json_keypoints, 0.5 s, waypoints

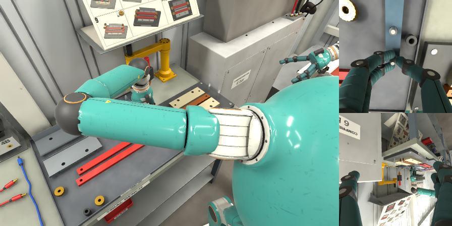R 398 -284 152, 26 79 -56, -95 31 0, 126, tips 0 -75 146, 12 74 147, -12 74 147. L 431 363 43, 0 0 -100, 37 -93 0, 0, tips 0 8 145, 12 -9 146, -12 -8 146. Base. Camera -146 431 683, 64 -20 -74, -29 -96 0
{"right": {"points": [366.6, -378.4, 218.2, 467.1, -306.4, 151.5, 328.2, -260.8, 151.5], "thumb": [0.0, -74.9, 145.6], "index": [11.5, 73.7, 146.7], "middle": [-11.5, 73.7, 146.7]}, "left": {"points": [431.0, 363.6, 163.3, 435.2, 354.0, 43.3, 427.7, 372.6, 43.2], "thumb": [0.0, 8.5, 144.9], "index": [11.5, -9.0, 146.4], "middle": [-11.5, -8.1, 146.0]}, "base": [0.0, 0.0, 0.000]}

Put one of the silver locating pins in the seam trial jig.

{"right": {"points": [366.9, -378.5, 218.1, 467.2, -306.5, 151.2, 328.3, -261.0, 151.5], "index": [11.5, 73.6, 146.8], "middle": [-11.5, 73.6, 146.8]}, "left": {"points": [420.5, 343.0, 216.6, 424.8, 333.3, 96.6, 417.3, 351.9, 96.5], "thumb": [0.0, 4.3, 143.2], "index": [11.5, -5.7, 144.7], "middle": [-11.5, -6.1, 145.4]}}
